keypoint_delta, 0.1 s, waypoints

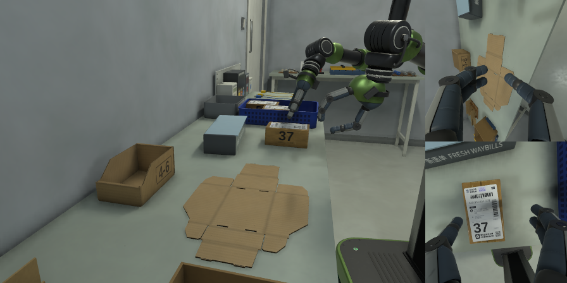R 290 256 1170, -32 94 11, 31 -1 95, 118, tips 0 -69 145, 12 67 147, -12 67 147. L 299 209 813, -68 71 17, 69 70 -17, 29, tips 0 23 145, 12 -23 147, -12 -23 146. Base. Camera 374, 0 30 95, 100 1 0

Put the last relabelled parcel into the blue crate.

R505506469500498499499500499t500500500i500500500m500500500 L500499500498497501503504500t500500500i500500500m500500500 B500500500
